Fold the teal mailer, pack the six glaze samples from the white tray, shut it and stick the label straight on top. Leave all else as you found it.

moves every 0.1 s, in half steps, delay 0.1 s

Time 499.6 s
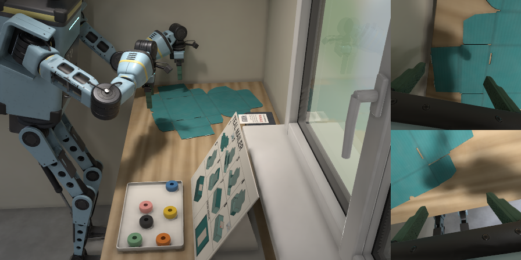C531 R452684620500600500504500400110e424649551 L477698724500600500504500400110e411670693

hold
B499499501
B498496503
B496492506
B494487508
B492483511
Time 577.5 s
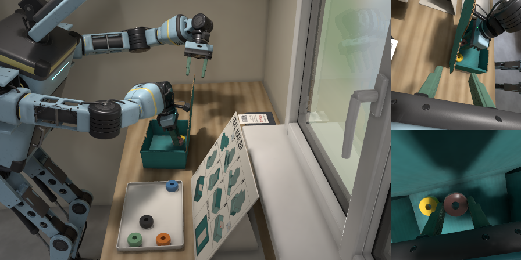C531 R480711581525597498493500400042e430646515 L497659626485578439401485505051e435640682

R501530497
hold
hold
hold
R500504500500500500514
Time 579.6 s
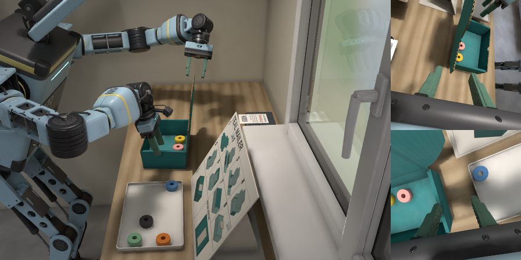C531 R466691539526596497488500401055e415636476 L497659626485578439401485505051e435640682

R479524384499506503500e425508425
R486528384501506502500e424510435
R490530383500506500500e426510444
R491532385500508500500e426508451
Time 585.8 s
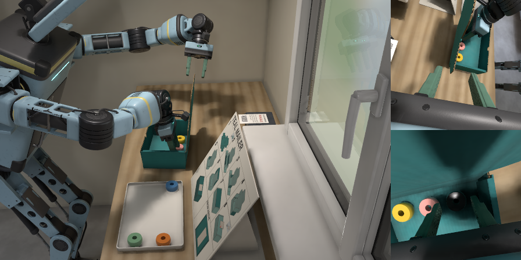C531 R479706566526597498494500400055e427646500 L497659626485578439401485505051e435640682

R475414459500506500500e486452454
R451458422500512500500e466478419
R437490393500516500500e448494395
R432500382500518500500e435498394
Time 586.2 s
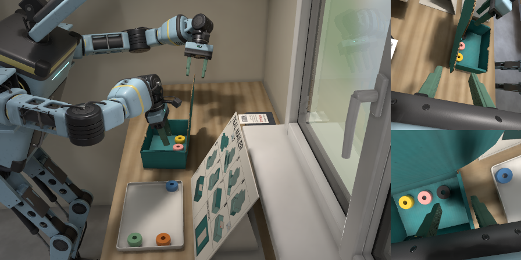C531 R471691554526597497488500401055e423636490 L497660626485578439401485505051e435640682

R435504380499524503500e427500400
R445506377499532503500e424500409
R460508375499542503500e423502422
R474506373498550501500e426502434
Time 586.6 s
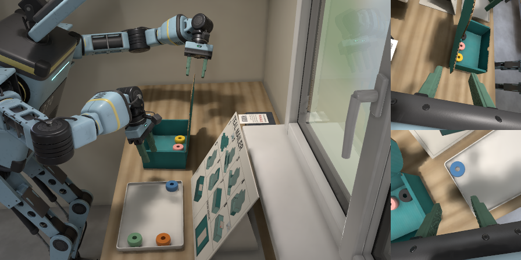C531 R459691528524597492468500405055e408635468 L497660626485578439401485505051e435640682

R485502375500554500500e432500447
R489508377499556503500e438504455
R494502378500558500500e441500463
R493506379500558500500e449500472
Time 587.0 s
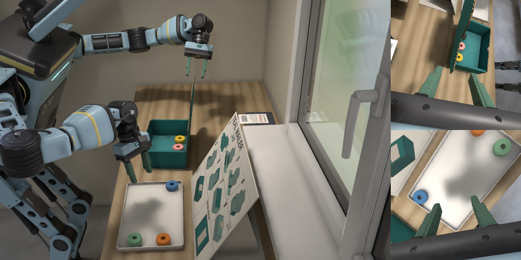C531 R455692501519597483433500426055e393636456 L497659626485578439401485505051e435640682

R491518378498554501500e451504475
R493532379498550501500e456508479
R493550384500544500500
R492566389499536498500
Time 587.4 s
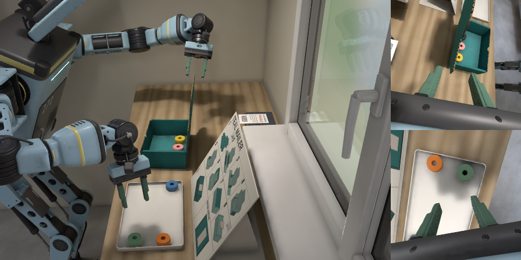C531 R454697474510597477409500458055e382636450 L497660626485578439401485505051e435640682

R494556417497524499500
R496528462
R500506493
hold
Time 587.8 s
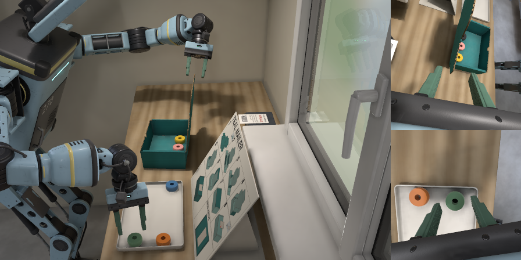C531 R452706460507597475404499472055e377640448 L497659626485578439401485505051e435640682

R500500500500500500500
R500510500
R503526501
R503540501
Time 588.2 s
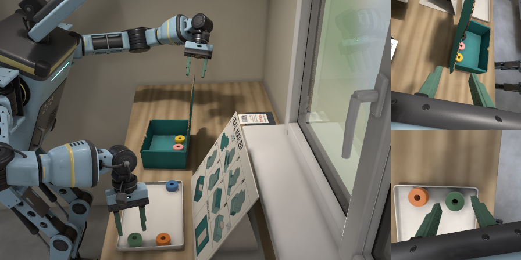C531 R452708460507597475404500472055e377640448 L497659626485578439401485505051e435640682

R501542502
R500532500
R502516499
R500504500
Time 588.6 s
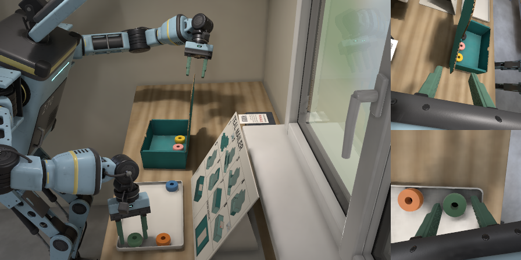C531 R453716460507597475404499472055e379642449 L497659626485578439401485505051e436640682

hold
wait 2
R500500500500500500481
hold
hold
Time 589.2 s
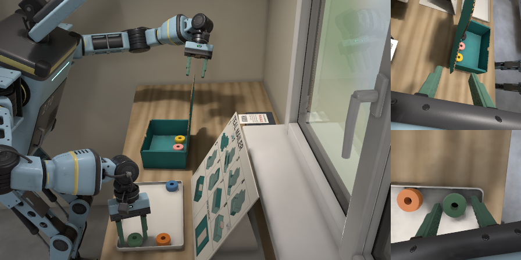C531 R453716460507597475404499472048e379643449 L497659626485578439401485505051e436640682

hold
hold
R500500500500500500492
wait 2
R500464507500498500500
R501430519500494500500e495474496
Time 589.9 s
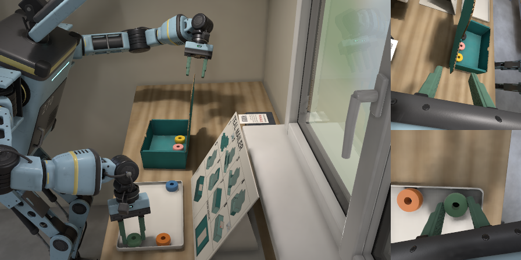C531 R452715460507597475404499472042e379643449 L497659626485578439401485505051e436640682

R503414551500486500500e506472501
R505420586500476500500e519478506
R508434608500466500500e533482513
R506454615501458502500e542488519
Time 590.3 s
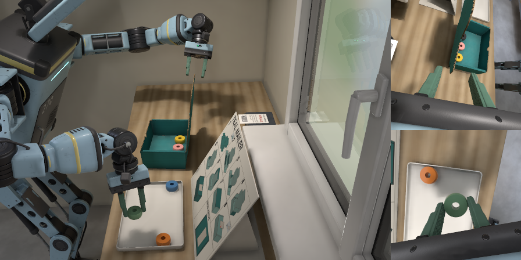C531 R454698474511597476409500459042e380638449 L497660626485578439401485505051e435640682

R507472616501450502500e547492523
R507488616500448500500e549496525
R508494618500446500500e552498530
R508494618500446500500e555498535
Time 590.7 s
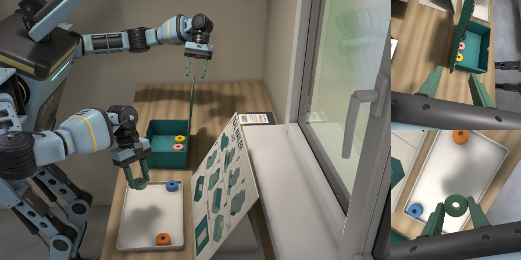C531 R455692499518597482430500428042e389636454 L497659626485578439401485505051e435640682

R506498619501446502500e559500540
R507498621501446502500e562502548
R511494623502452499500e566500557
R513496625502462499500e569498569
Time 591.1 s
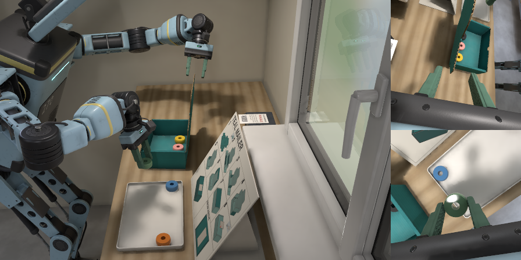C531 R457691525524597490464499407042e403636463 L497659626485578439401485505051e435640682

R515498625500474500500e572500581
R518496626500484500500e570498592
R518498626500488500500e563500600
R520494625502490499500e555500605
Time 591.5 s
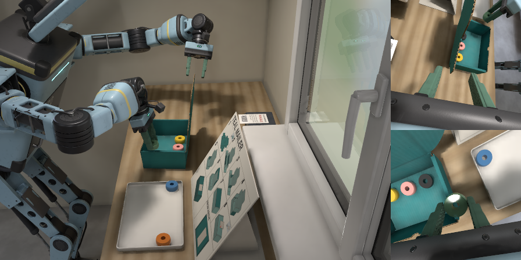C531 R461691553524597495481499402042e418635480 L497659626485578439401485505051e436640682

R520494625502490499500e547500608
R520496625502490499500e540500611
R523494625502490499500e530498615
R521500619502490499500e521502612
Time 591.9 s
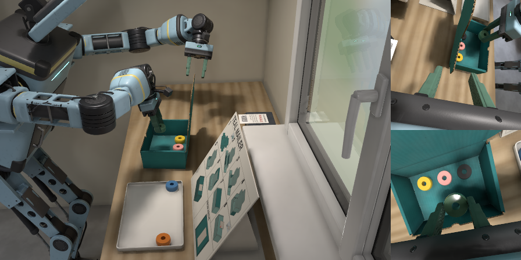C531 R465690580525597497489500401042e429635504 L497660626485578439401485505051e435640682

R514534592502492499500e510518585
R509572559
R505596525
R501604504
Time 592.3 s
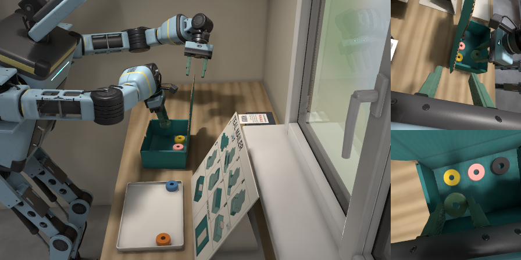C531 R468700598525597498493500400042e432639524 L497659626485578439401485505051e435640682

R501586497
R501560497
R499530498e498510501
R500510500
